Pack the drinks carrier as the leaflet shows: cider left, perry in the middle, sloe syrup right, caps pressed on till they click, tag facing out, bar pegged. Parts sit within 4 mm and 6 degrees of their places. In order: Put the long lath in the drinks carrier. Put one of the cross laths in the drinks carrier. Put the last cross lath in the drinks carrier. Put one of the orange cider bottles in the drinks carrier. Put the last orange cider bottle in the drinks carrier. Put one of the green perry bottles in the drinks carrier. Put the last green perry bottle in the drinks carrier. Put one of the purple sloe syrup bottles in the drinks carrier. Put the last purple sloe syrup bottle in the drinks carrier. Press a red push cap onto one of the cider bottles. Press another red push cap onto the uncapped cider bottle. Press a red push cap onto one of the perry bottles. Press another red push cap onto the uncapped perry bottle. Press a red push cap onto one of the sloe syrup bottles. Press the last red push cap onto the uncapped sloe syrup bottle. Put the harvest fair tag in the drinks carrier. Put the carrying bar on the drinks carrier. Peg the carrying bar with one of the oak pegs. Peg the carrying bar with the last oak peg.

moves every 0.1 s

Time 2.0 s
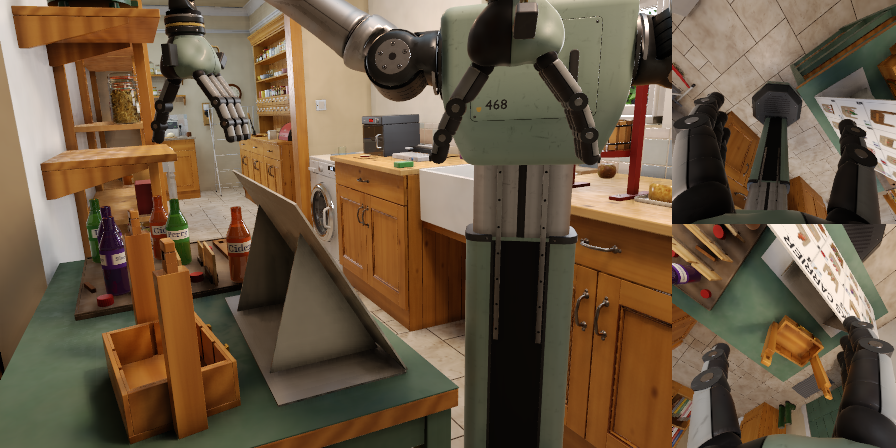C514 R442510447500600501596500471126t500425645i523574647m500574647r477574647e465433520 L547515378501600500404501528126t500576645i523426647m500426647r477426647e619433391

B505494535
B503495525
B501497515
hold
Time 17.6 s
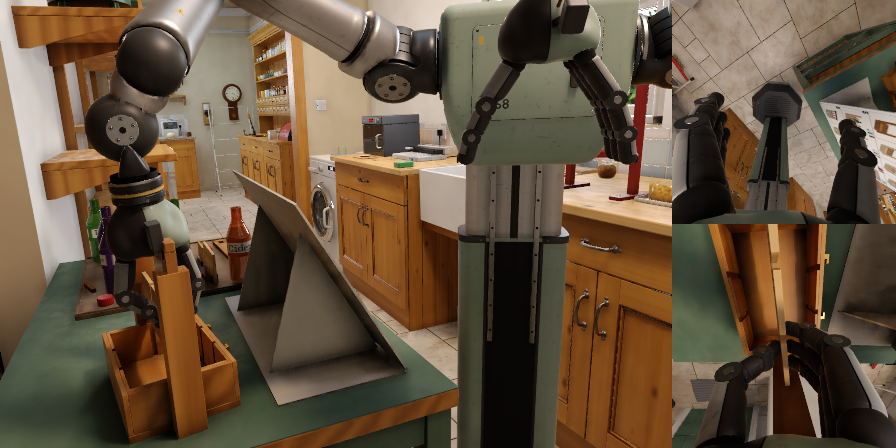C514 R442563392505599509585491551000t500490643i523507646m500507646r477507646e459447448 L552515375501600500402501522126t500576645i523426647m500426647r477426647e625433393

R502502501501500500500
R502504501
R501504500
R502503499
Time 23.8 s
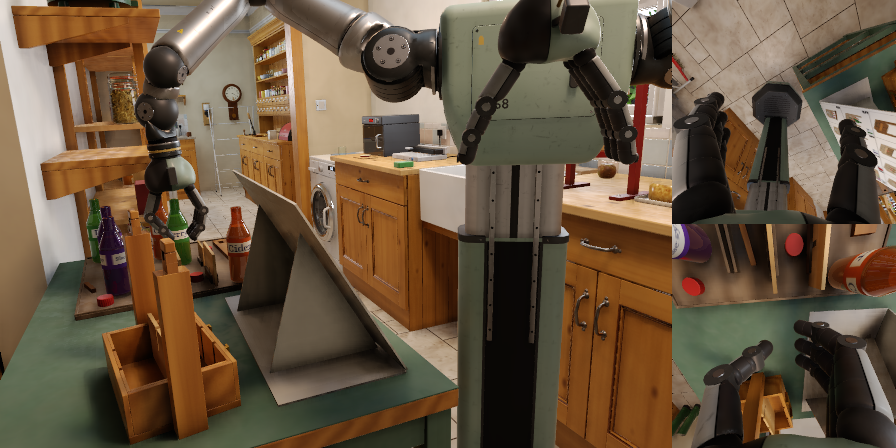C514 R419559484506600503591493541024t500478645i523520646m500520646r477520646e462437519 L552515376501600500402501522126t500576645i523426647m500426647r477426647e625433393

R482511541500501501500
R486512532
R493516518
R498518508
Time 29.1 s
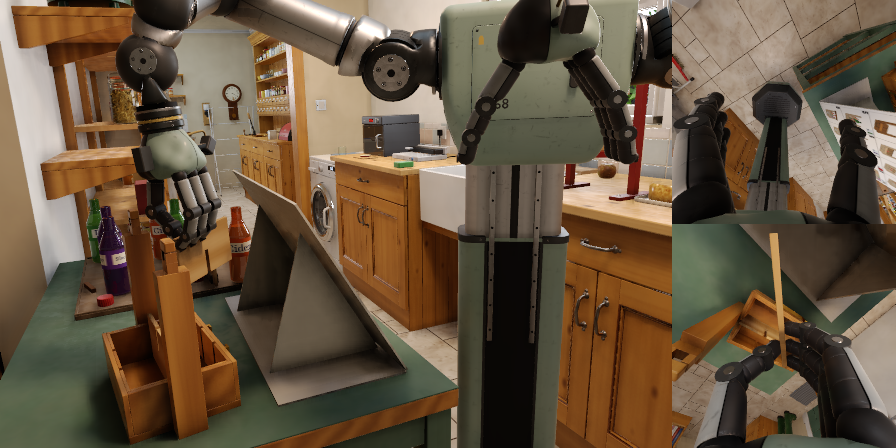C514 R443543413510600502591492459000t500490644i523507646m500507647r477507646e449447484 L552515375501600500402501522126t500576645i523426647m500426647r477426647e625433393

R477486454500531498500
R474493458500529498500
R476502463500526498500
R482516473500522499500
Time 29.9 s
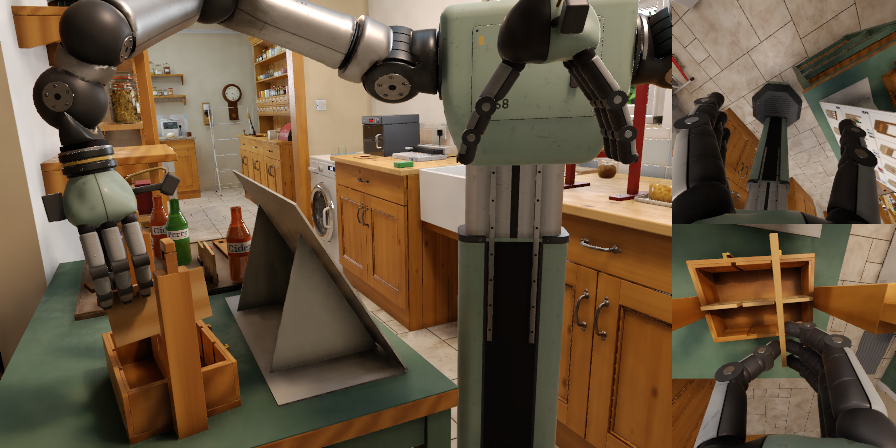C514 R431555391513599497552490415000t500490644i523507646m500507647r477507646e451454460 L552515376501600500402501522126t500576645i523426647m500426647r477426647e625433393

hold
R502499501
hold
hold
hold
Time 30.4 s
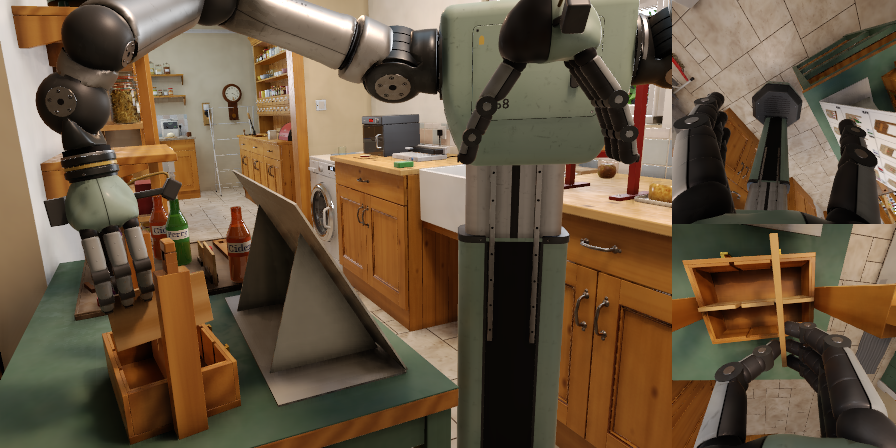C514 R431556391513599496552490415000t500490644i523507646m500507647r477507646e450454460 L552515375501600500402501522126t500576645i523426647m500426647r477426647e625433393

Rt500527484m500481490
hold
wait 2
R502504501
R502509501501500501500
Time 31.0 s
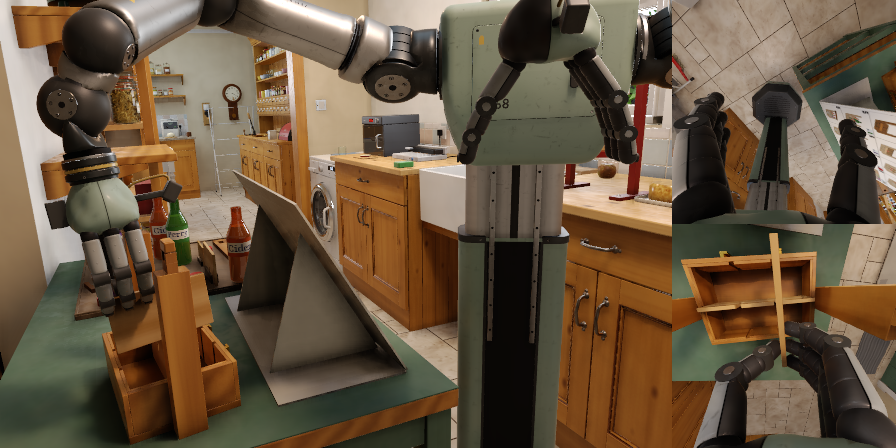C514 R431557391512599496552490415000t500490644i523507646m500507647r477507646e450455460 L552515375501600500402501522126t500576645i523426647m500426647r477426647e625433393

R502511501
R502508500501500501500
R502504500
R502500501
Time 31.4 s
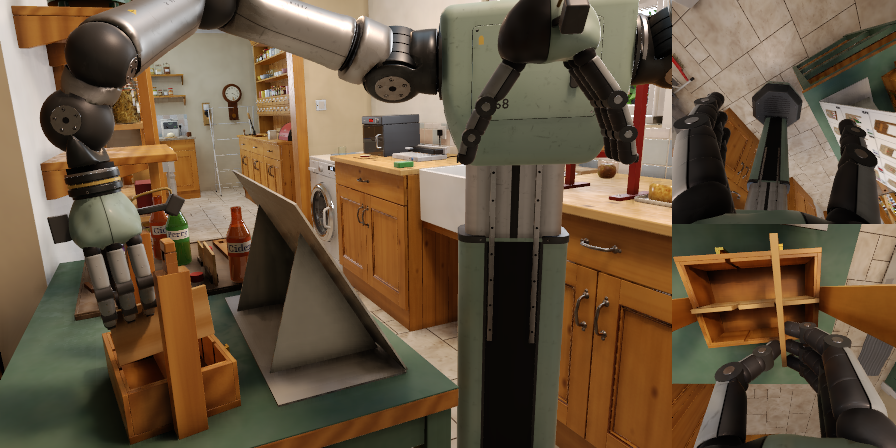C514 R431561391511599498552492415000t500490644i523507646m500507647r477507646e450456458 L552515375501600500402501522126t500576645i523426647m500426647r477426647e625433393

hold
hold
hold
hold
Rm500480489
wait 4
R502498501
hold
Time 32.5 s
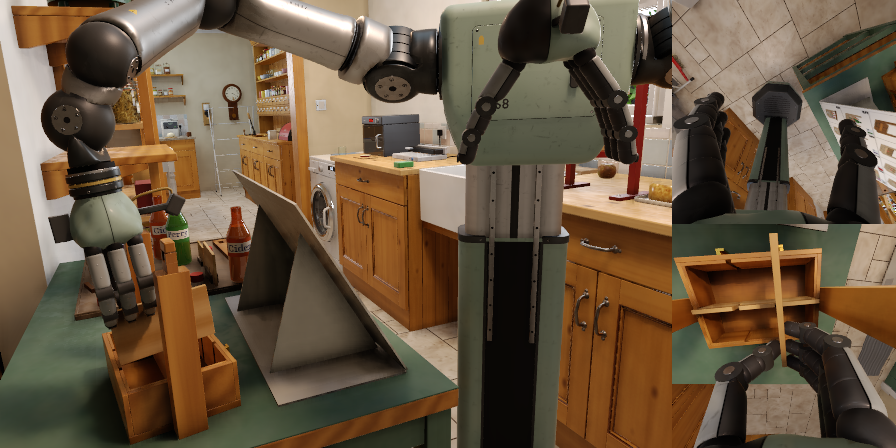C514 R431561391511599498552492415000t500490644i523507646m500507646r477507646e450456458 L552515375501600500402501522126t500576645i523426647m500426647r477426647e625433393

hold
R501500501
R501502501
R501504501
R501504501
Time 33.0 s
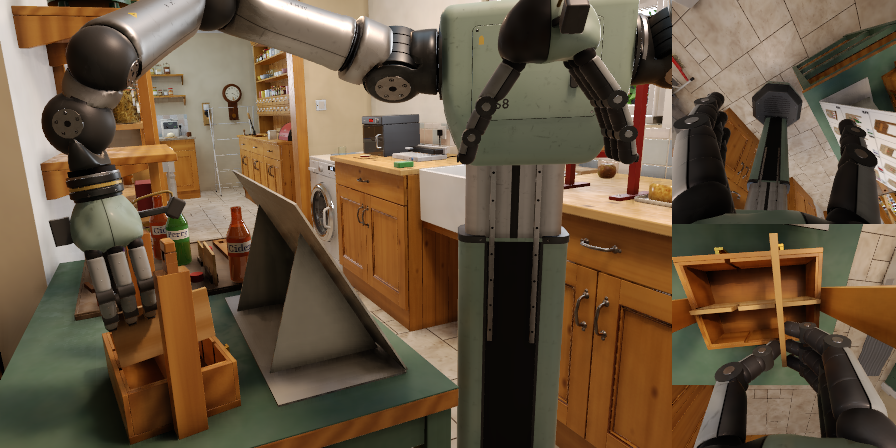C514 R431562391511599498552492415000t500490644i523507646m500507646r477507646e450457458 L552515375501600500402501522126t500576645i523426647m500426647r477426647e625433393

R500503500
R500501500
R502501501499500502500
R503501502498500504500
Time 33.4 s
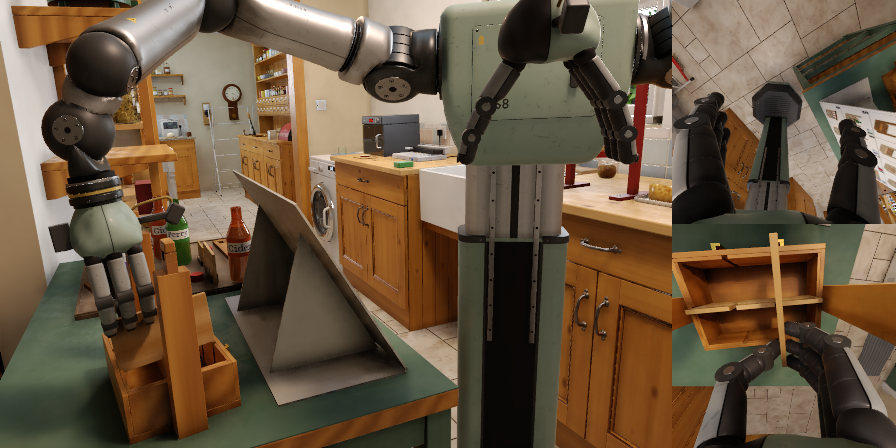C514 R431564391510599497552492415000t500490644i523507646m500507646r477507646e450457458 L552515375501600500402501522126t500576645i523426647m500426647r477426647e625433393

R504501503497500505500
R504502503497500504500
R504503502498500503500
R503502501
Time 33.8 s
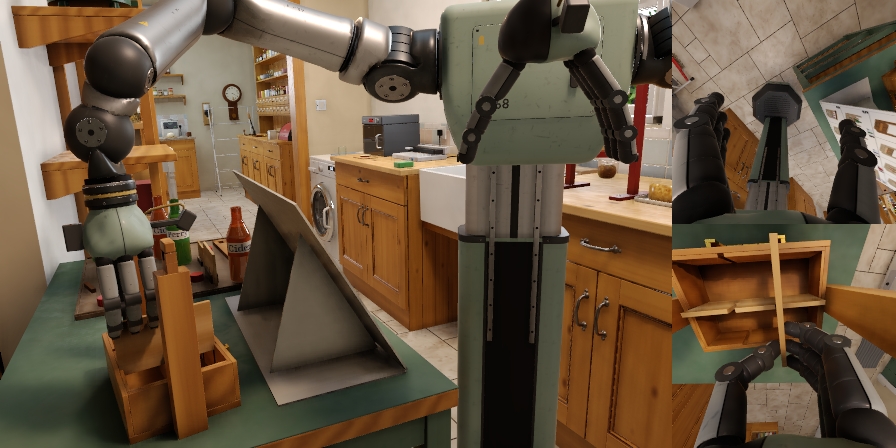C514 R432565392504600493553492415000t500490644i523507646m500507646r477507646e448458462 L552515376501600500402501522126t500576645i523426647m500426647r477426647e625433393

R502500501500500500500
R501499501t500526485m500479489
hold
hold
hold
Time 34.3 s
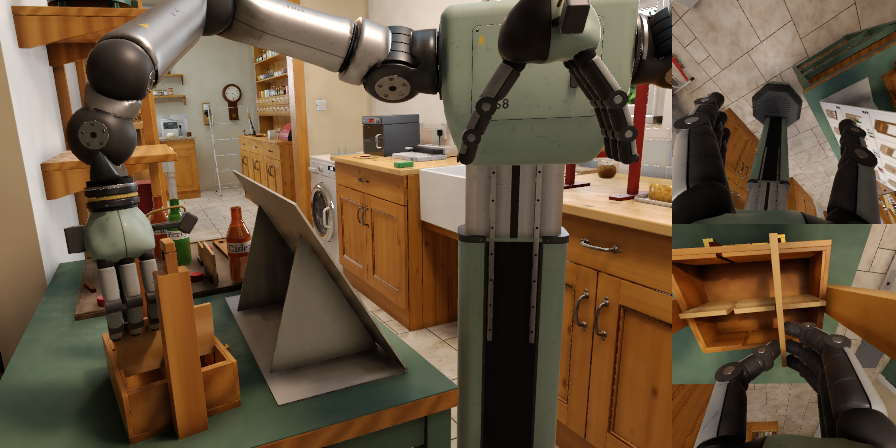C514 R432566392505600494553492415000t500489644i523507646m500507646r477507646e448458462 L552515376501600500402501522126t500576645i523426647m500426647r477426647e625433393

hold
hold
R502511500
R502522500
R501525501
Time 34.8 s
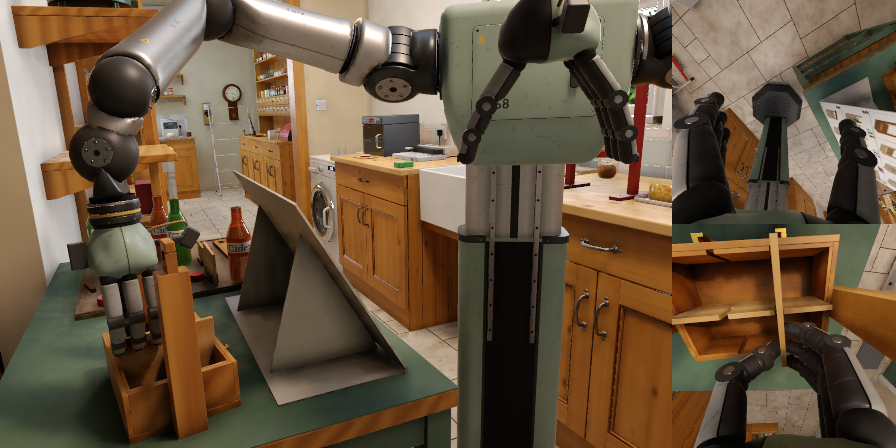C514 R432572391505600494553492415000t500489644i523507646m500507646r477507646e448460460 L552515375501600500402501522126t500576645i523426647m500426647r477426647e625433393

R501521501
R501512501500500500500
hold
hold
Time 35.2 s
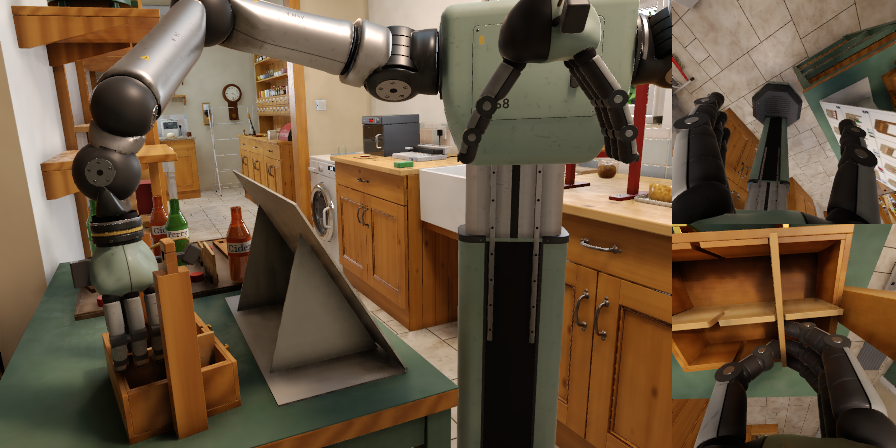C514 R432576391504600494553492415000t500489644i523507646m500506646r477506646e448463458 L553515376501600500402501522126t500576645i523426647m500426647r477426647e625433393

hold
Rt500520490i500489495m500484492r500489495
Rt500507497i500496498m500494497r500496498
R501500501t500499500i500501500m500501500r500501500
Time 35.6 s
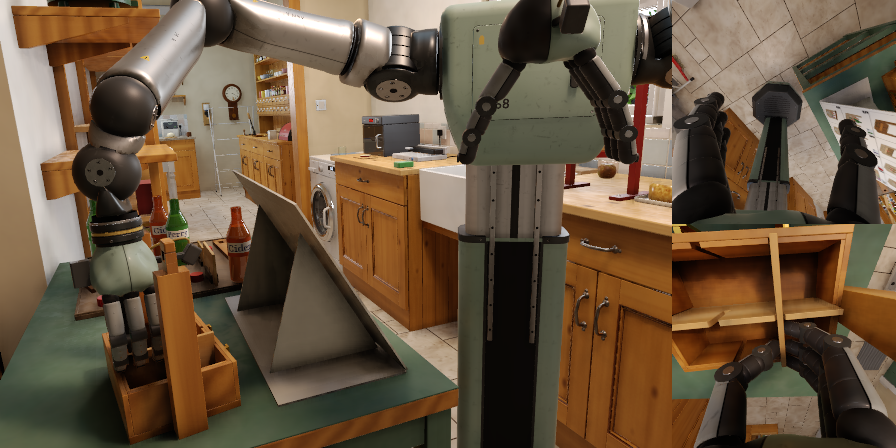C514 R432576391504600494553492415001t500488644i523507646m500507647r477506646e448463458 L552515376501600500402501522126t500576645i523426647m500426647r477426647e625433393

R501499501
Ri500501500m500501500r500501500
R502498501t500500499i500501500m500501500r500501500
Rt500498500i500503500m500503500r500504501
Rt500494500i500507500m500508500r500509501
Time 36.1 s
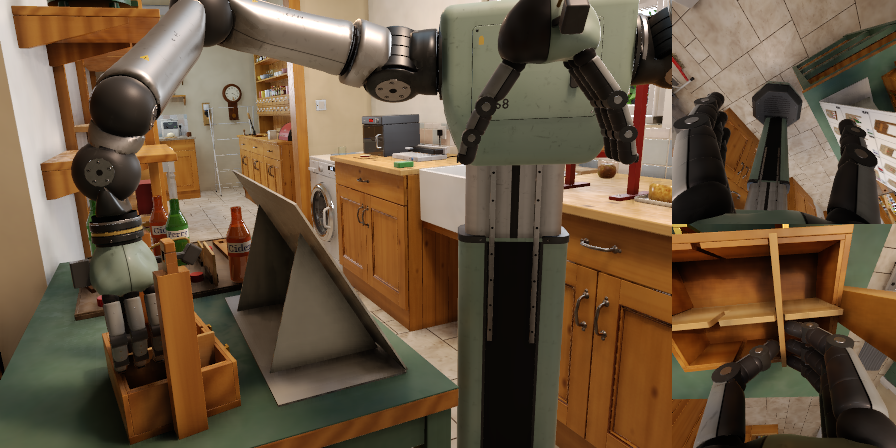C514 R432576391505600494553492415006t500486644i523510646m500510647r477509646e448463458 L552515375501600500402501522126t500576645i523426647m500426647r477426647e625433393

Rt500492500r500511500
Rt500495501m500506500
R501496501t500498501r500503501
R501486501t500497501i500505501m500504500r500503501
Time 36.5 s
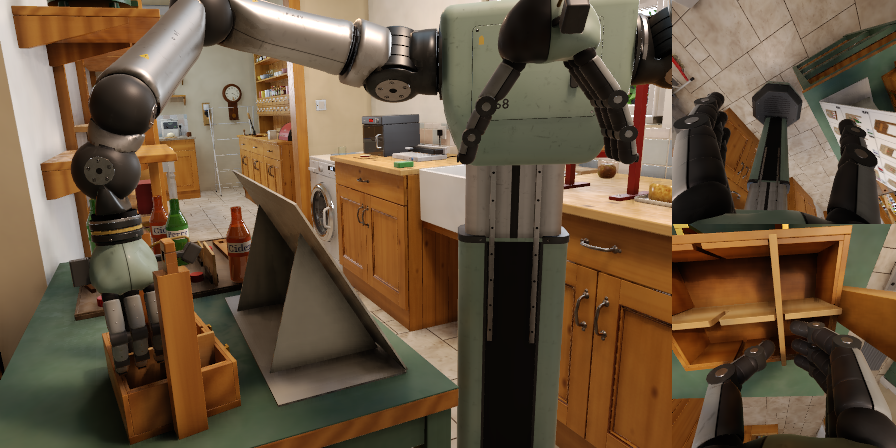C514 R432575391505600494553492415019t500480645i523516646m500517647r477519647e448462458 L552515375501600500402501522126t500576645i523426647m500426647r477426647e625433393

R503473503t500498500m500504500
R510462509
R517458516i500502500
R524460525
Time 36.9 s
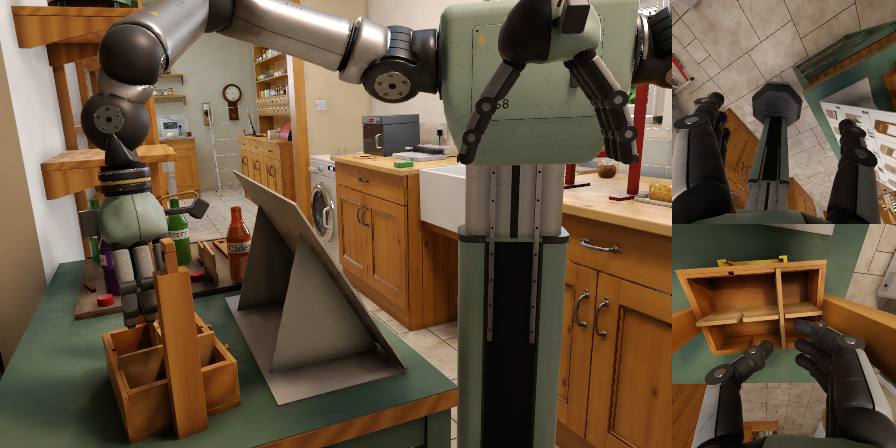C514 R436559396505600493553492415024t500478645i523520647m500520647r477520647e448456467 L552515375501600500402501522126t500576645i523426647m500426647r477426647e625433393

R527465533e495497541
R521475540e493510546
R513483545
R506491538
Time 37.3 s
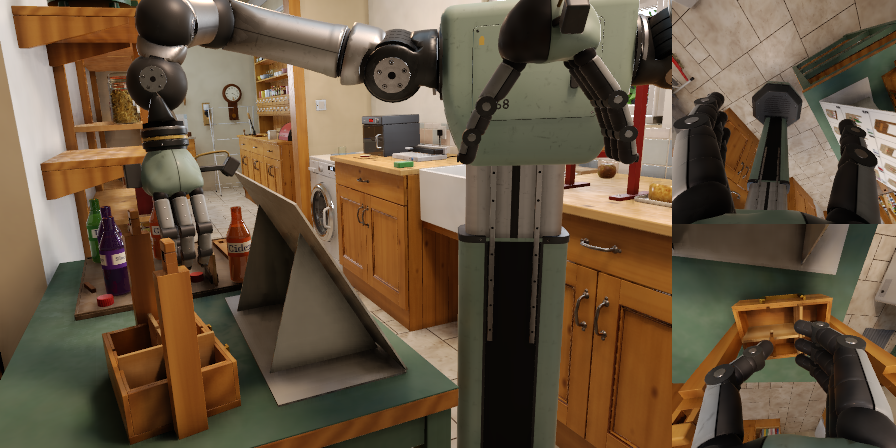C514 R443550413505600493553491416024t500478645i523520647m500520647r477520647e444460488 L552515376501600500403501522126t500576645i523426647m500426647r477426647e625433393

R501496526
R498499520
R498499519e499515515
R499499519e502503514
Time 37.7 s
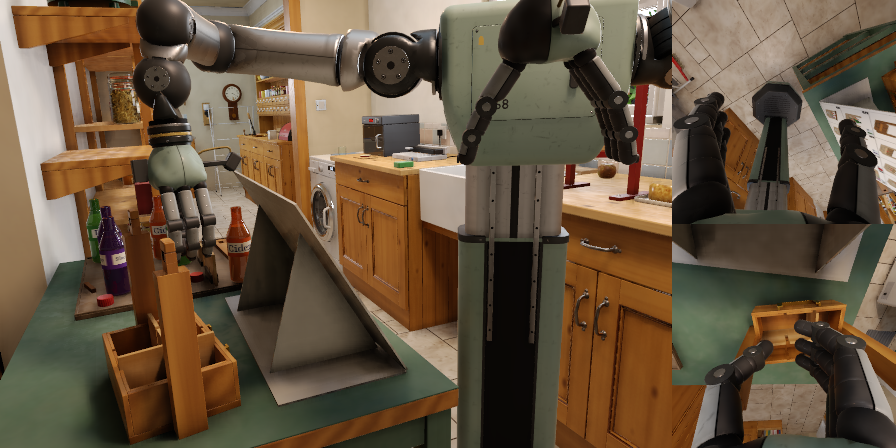C514 R442549421505600493553492415024t500478645i523520647m500520647r477520647e442471497 L552515375501600500402501522126t500576645i523426647m500426647r477426647e625433393

R499498520e504492514
R498498524e508478517
R496499532e515460522
R495500539e520458525
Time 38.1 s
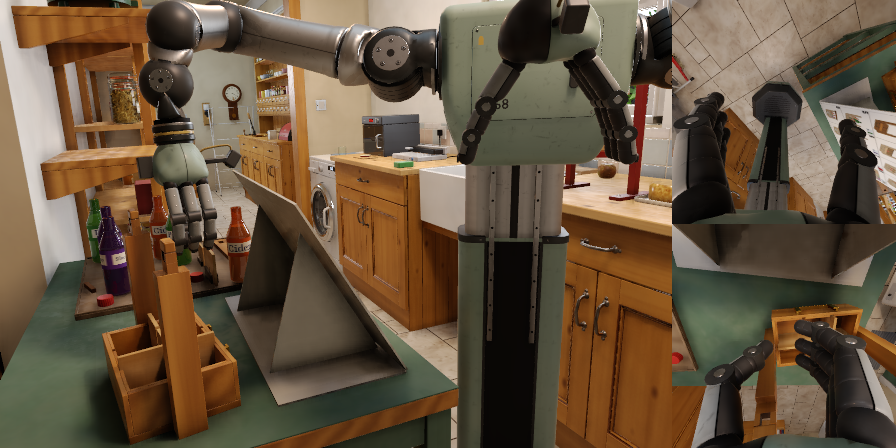C514 R440549433505600494552492415024t500478645i523520647m500520647r477520647e446460506 L552515375501600500402501522126t500576645i523426647m500426647r477426647e625433393

R494499543500505500500e522466528
R492499550500514500500
R491499556500522500500
R491499558500526500500
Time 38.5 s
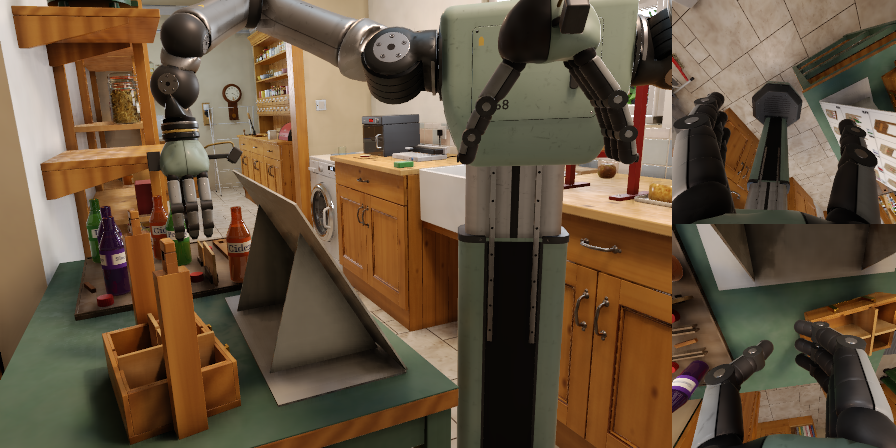C514 R435549455503600493530492405024t500478645i523520647m500520647r477520647e457447521 L552515376501600500402501522126t500576645i523426647m500426647r477426647e625433393

R491499558501529500500e527490535
R492499556501530500500e525496532
R492500554501531500500
R492500553501531500500
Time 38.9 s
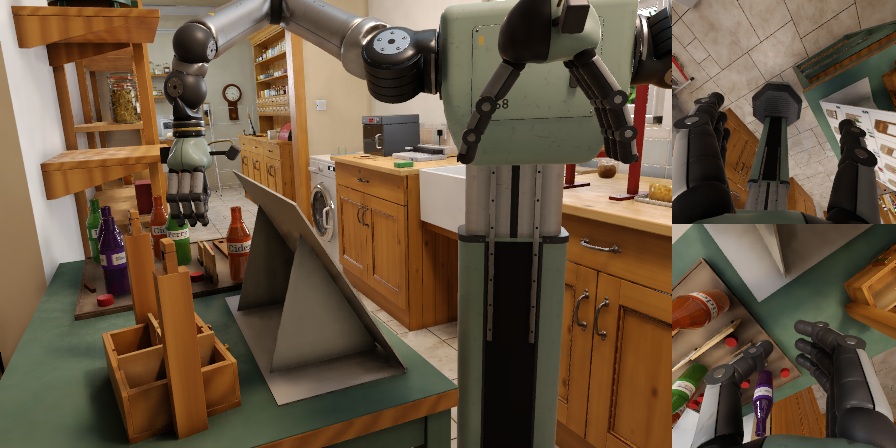C514 R430549479500600493485493401024t500478645i523520647m500520647r477520647e469443537 L552515376501600500402501522126t500576645i523426647m500426647r477426647e625433393

R491499552500531500500
R491498551500531500500
R492499553501531500500
R492499555501531500500
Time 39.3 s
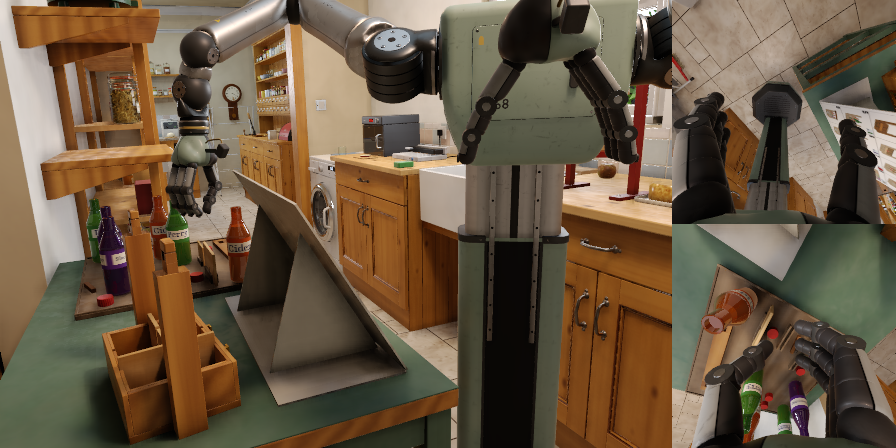C514 R425549501497600494441493419024t500478645i523520647m500520647r477520647e479442546 L552515376501600500402501522126t500576645i523426647m500426647r477426647e625433393

R492503552501529500500
R492510548501527500500
R494520539500524500500
R496531526500520500500e493515504
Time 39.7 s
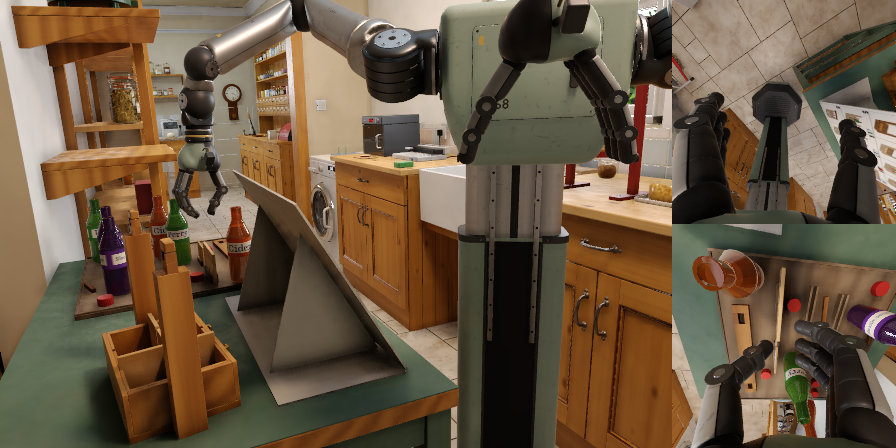C514 R421556520495600496415494448024t500478645i523520647m500520647r477520647e484446552 L552515376501600500402501522126t500576645i523426647m500426647r477426647e624433393

R498535514501516500500
R500531506501510500500
R501521502500504501500
hold
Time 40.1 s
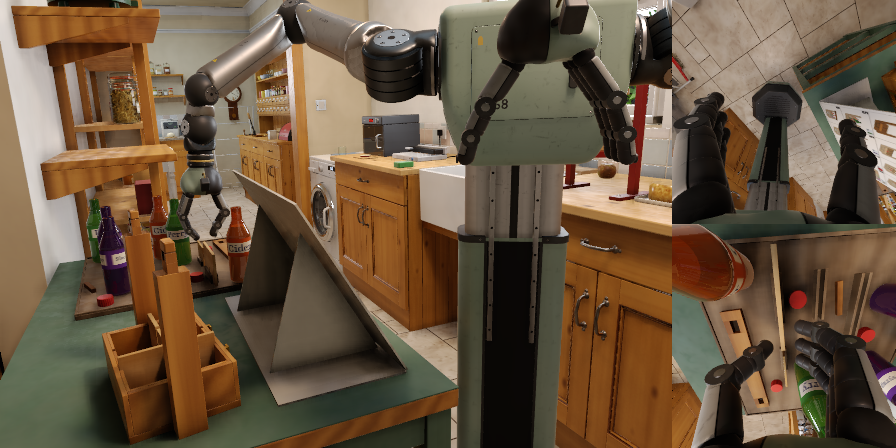C514 R420568522495600497409494459024t500478645i523520647m500520647r477520647e480452552 L552515375501600500402501522126t500576645i523426647m500426647r477426647e624433393

hold
R502499500
hold
hold
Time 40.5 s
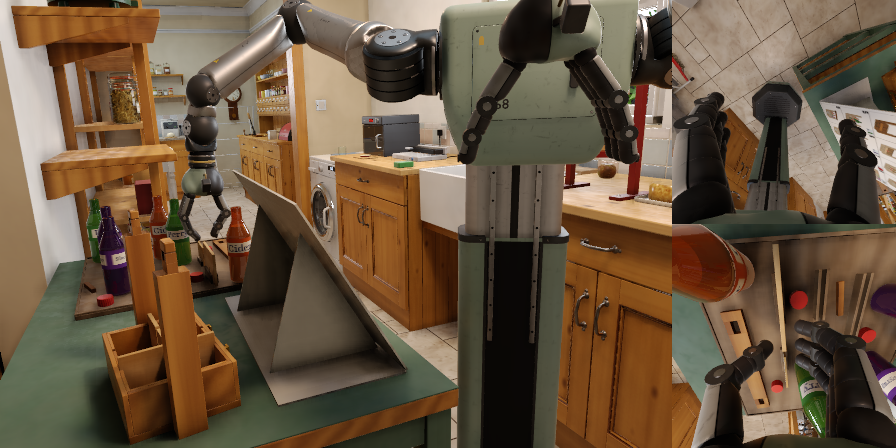C514 R420568522494600497409494459024t500478645i523520647m500520647r477520647e480453552 L552515375501600500402501522126t500576645i523426647m500426647r477426647e625433393

hold
hold
hold
R501503501t500503500i500497500m500496500r500496500
R500508501500501500500t500505500i500495500m500495500r500494500
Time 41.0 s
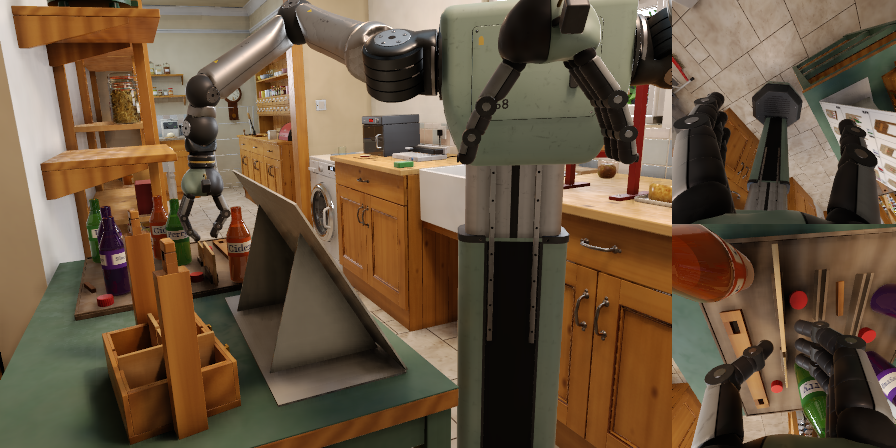C514 R420569522494600497409494459023t500479645i523520647m500520647r477520647e479453552 L552515376501600500402501522126t500576645i523426647m500426647r477426647e625433393

R500512500t500505500i500495500m500495500
R501513500t500505500i500495500m500494500r500494500
R501511501t500505500i500495500m500494500r500494500
R501508501t500505500i500495500m500494500r500494500
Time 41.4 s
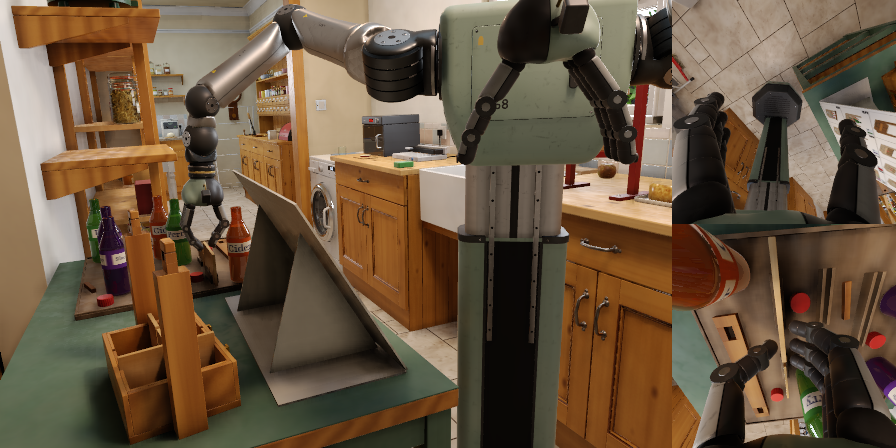C514 R420574522495600497409494460011t500484645i523514647m500513647r477513647e477456552 L552515375501600500402501522126t500576645i523426647m500426647r477426647e624433393

Rt500505500i500494500m500494500r500494500
Rt500505500i500494500m500494500r500494500
R502499501t500503500i500494500m500494500r500495500
Rt500502499i500499499m500498499r500498499
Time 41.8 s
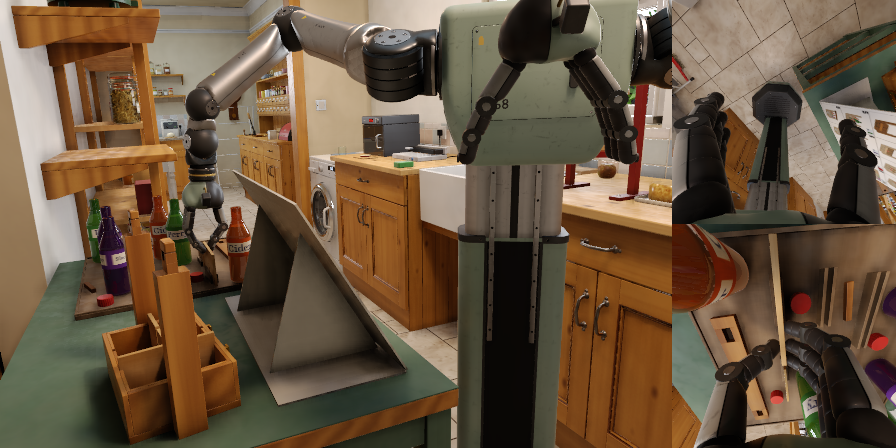C514 R420575522494600497409494460003t500487646i523508647m500508648r477508648e477456552 L552515375501600500402501522126t500576645i523426647m500426647r477426647e625433393

Rt500513493i500494497m500494496r500493496
Rt500525486i500489494m500488493r500487493
Rt500531480i500484492m500483491r500483491
Rt500530481
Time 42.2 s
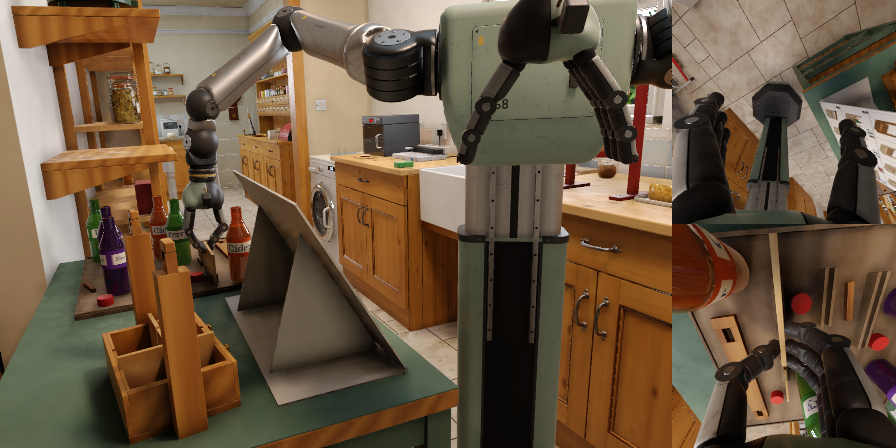C514 R420576522494600497409494460000t500489644i523507646m500507646r477507647e477457552 L552515376501600500402501522126t500576645i523426647m500426647r477426647e624433393

R501498501t500529482
R501495501
R501491501
R502486501
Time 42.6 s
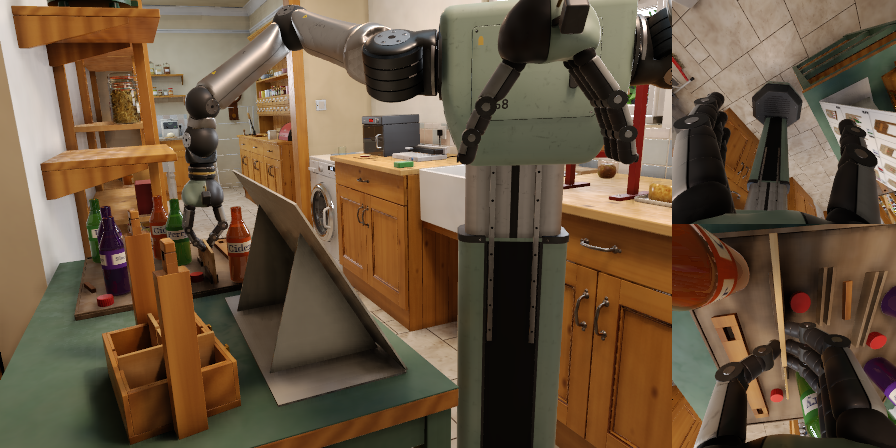C514 R420574522494600497409494460000t500490644i523507646m500507646r477507647e477456552 L552515376501600500402501522126t500576645i523426647m500426647r477426647e625433393

R502483500
R501483500
R501484501
R501490501
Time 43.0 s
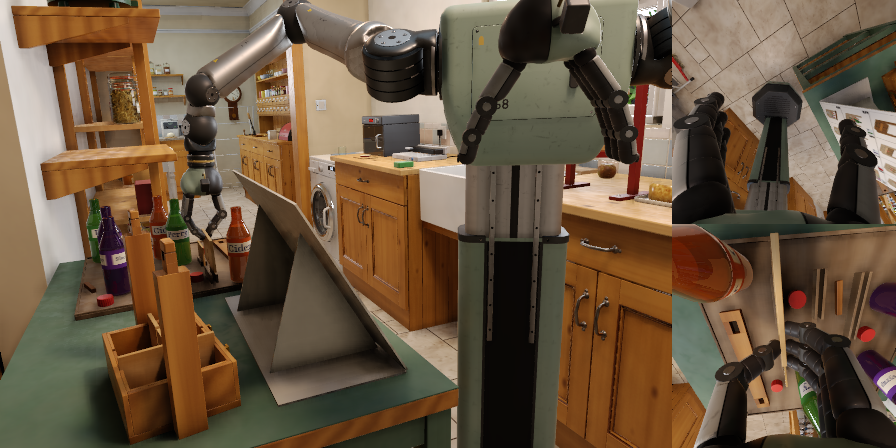C514 R420567522494600497409494460000t500490644i523507646m500507646r477507646e480452552 L552515375501600500402501522126t500576645i523426647m500426647r477426647e625433393

hold
hold
hold
hold
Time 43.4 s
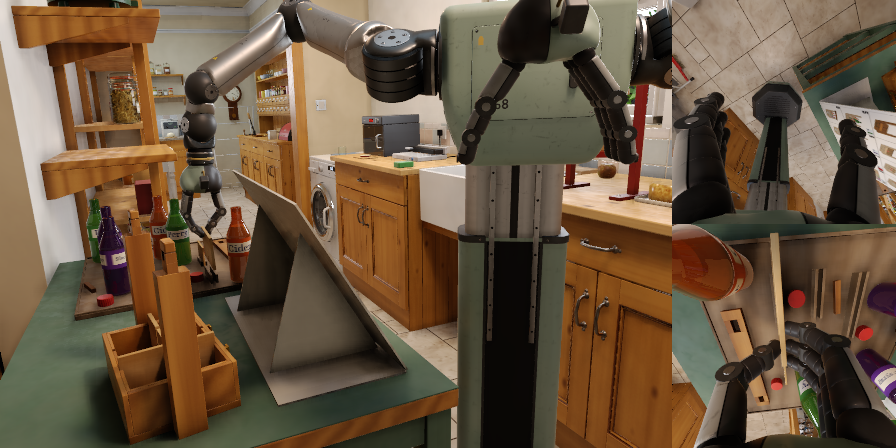C514 R420566522494600497409494460000t500490644i523507646m500507646r477507646e480452552 L552515376501600500402501522126t500576645i523426647m500426647r477426647e624433393

hold
R497497487
R491495473
R485493460
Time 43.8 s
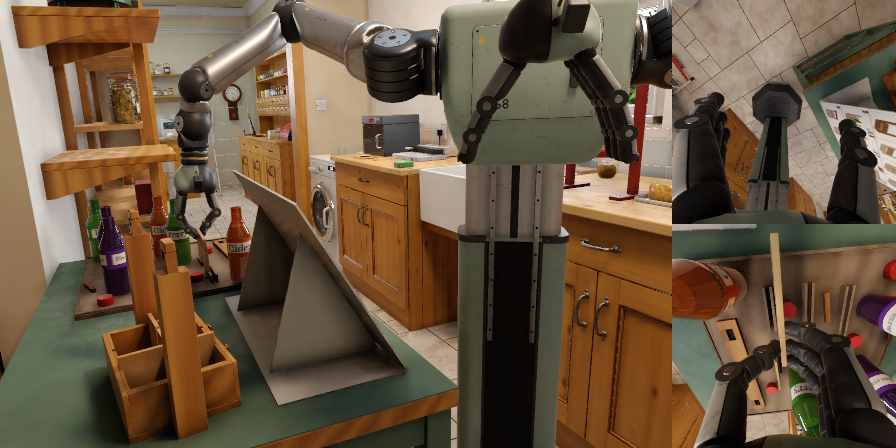C514 R417565514494600497409494460000t500490644i523507646m500507646r477507646e477452550 L553515376501600500402501522126t500576645i523426647m500426647r477426647e625433393

R482491451
R481490446
R480489446
R480489446
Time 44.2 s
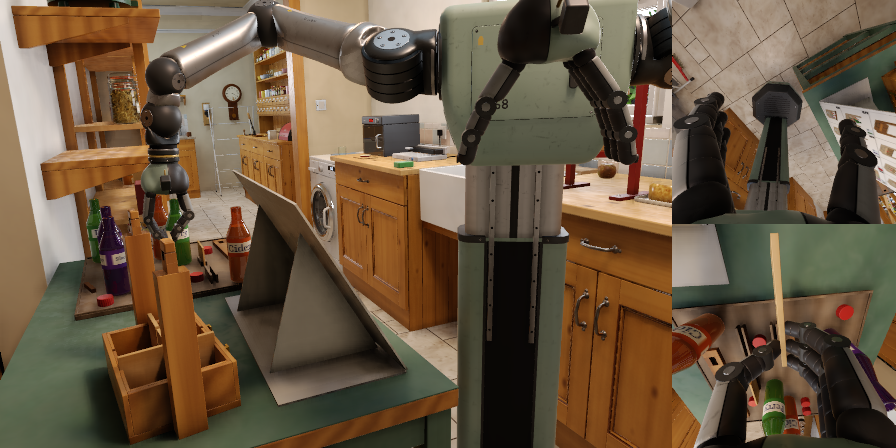C514 R409561491494600498409494460000t500490644i523507646m500507646r477507646e464455539 L552515375501600500402501522126t500576645i523426647m500426647r477426647e625433393

R480489446
R480490445e468521464
R481490445500498500500
R480490445499490500500
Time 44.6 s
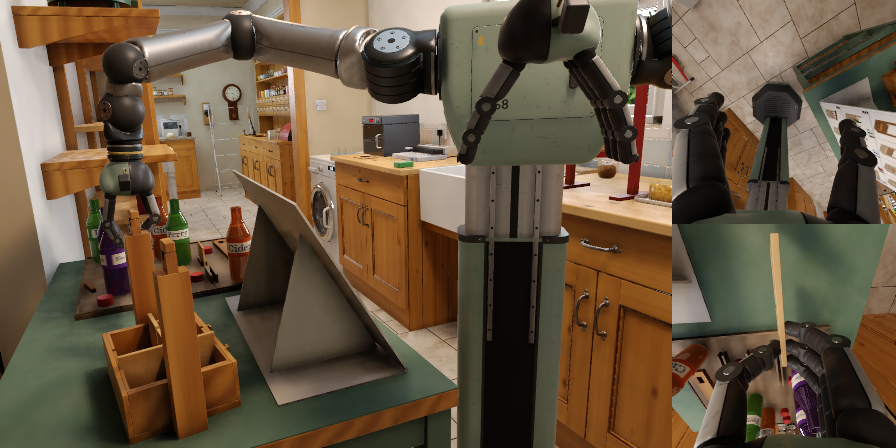C514 R400557466495600497410494457000t500490644i523507646m500507646r477507646e452463523 L552515375501600500402501522126t500576645i523426647m500426647r477426647e625433393

R481490448499483500500
R488493464499485500500
R494496481499490500500
R497496490499492501500
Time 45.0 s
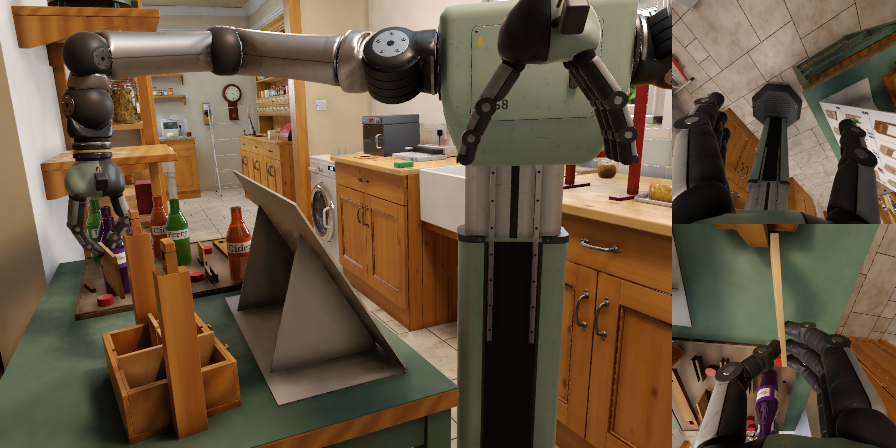C514 R395555451496600495420494440000t500490644i523507646m500507646r477507646e445471510 L552515375501600500402501522126t500576645i523426647m500426647r477426647e625433393

R497495491500493501500
R497496489500493500500e494510484
R497497488500493500500e495505484
R496498488500493500500e496502484
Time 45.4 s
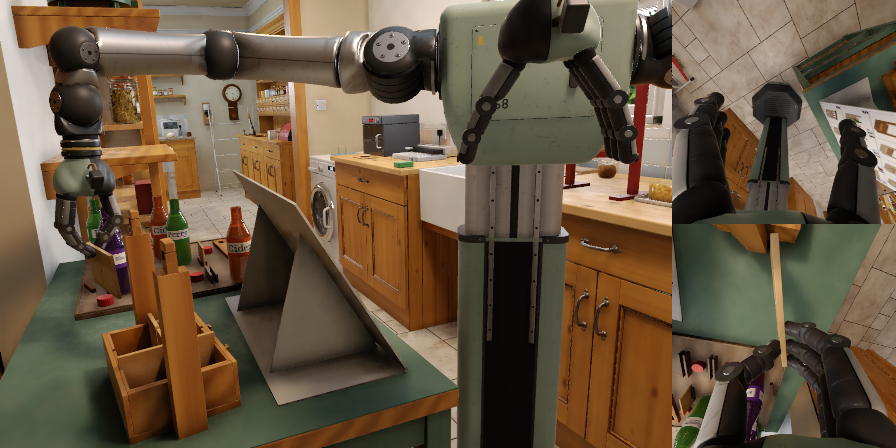C514 R393554446497600495427494432000t500490644i523507646m500507646r477507646e443474505 L552515375501600500402501522126t500576645i523426647m500426647r477426647e625433393

R497497489499493500500e496501484
R497497491499493500500e497500486
R497496491499493501500e497500486
R498497490499493500500e498498486
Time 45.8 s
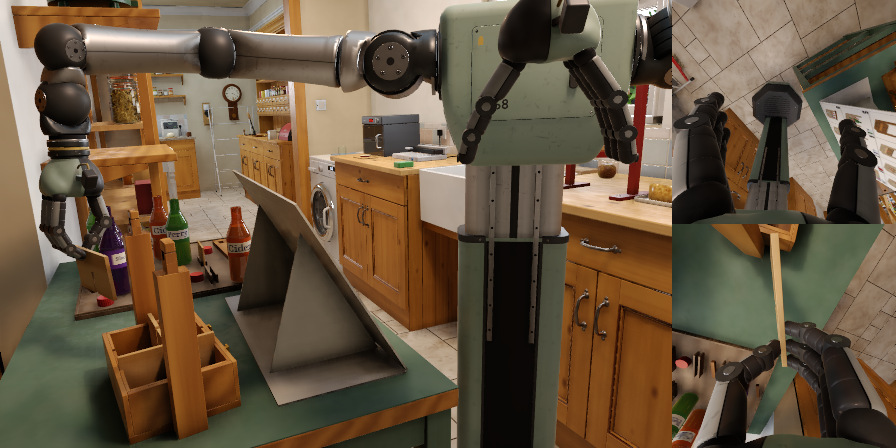C514 R391553441498600494435494424000t500490644i523507646m500507646r477507646e442473499 L552515376501600500402501522126t500576645i523426647m500426647r477426647e625433393

R498496490499493500500e499489484
R498496489499492500500e500483482
R499496489499492500500
R498496489500492500500
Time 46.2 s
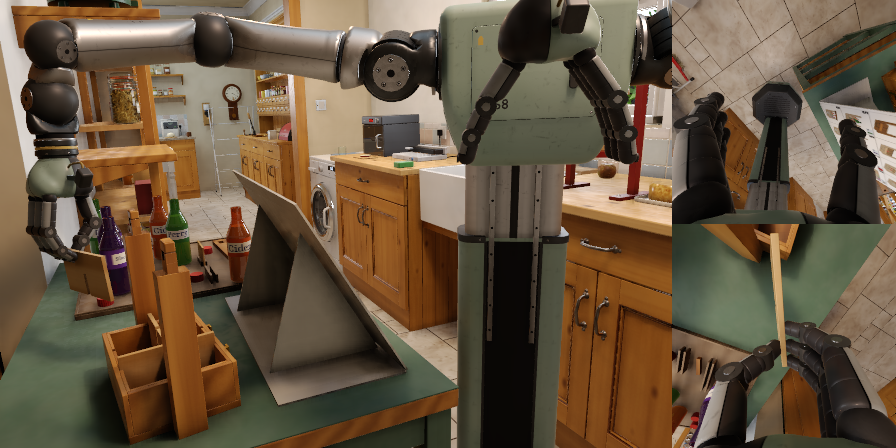C514 R390552435499600493444494417000t500490644i523507646m500507646r477507646e442468493 L552515375501600500402501522126t500576645i523426647m500426647r477426647e625433393

R498496489500492500500
R498496489499492500500e502486479
R499493479499486500500
R502489464499476500500
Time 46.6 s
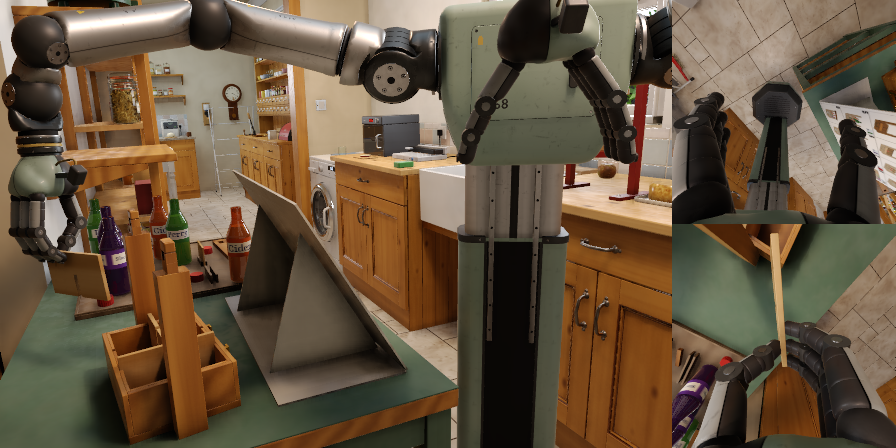C514 R388550427501600493461494408000t500490644i523507646m500507646r477507646e444461483 L552515376501600500402501522126t500576645i523426647m500426647r477426647e625433393

R513489457499470500500
R527489460499469499500
R539488468499468499500
R547488478499468499500
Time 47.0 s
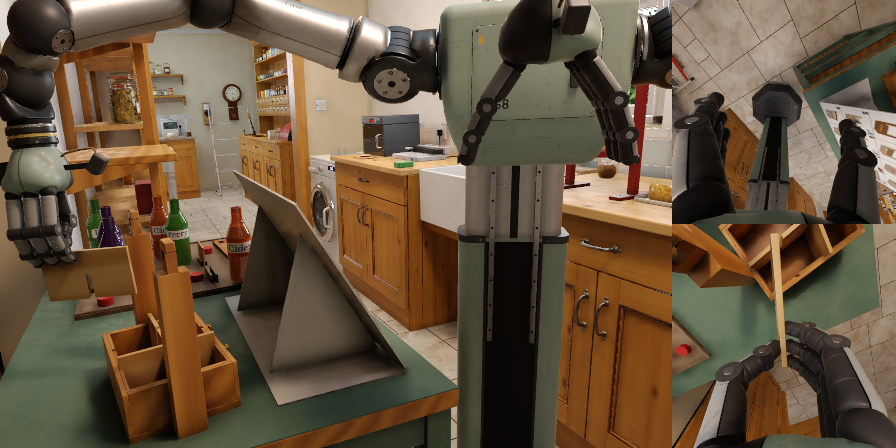C514 R402547411506600494508494401000t500490644i523507646m500507646r477507646e448454470 L552515375501600500402501522126t500576645i523426647m500426647r477426647e625433393

R550490483499470499500
R549493485499473499500
R540503487500478498500t500528483i500484492
R528515490500482499500
